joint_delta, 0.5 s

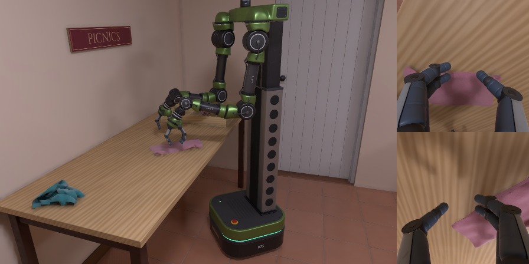R joints -17 2 102 -34 -74 -129, 532 -151 85, 8 -3 -100, -84 54 -8, 49, tips 0 -36 146, 12 29 147, -12 30 147. L joints -15 1 105 -10 -68 -164, 522 121 87, -2 -1 -100, 100 2 -2, 47, tips 0 34 146, 12 -30 147, -12 -30 146. Torso joints 708. Base. Camera 878 1699 726, -28 -90 -34, -95 31 -3

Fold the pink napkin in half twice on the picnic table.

R480433623615528343495t500506500i500500500m500501500 L467441608506478516495t500498500i500501500m500501500 B500500500
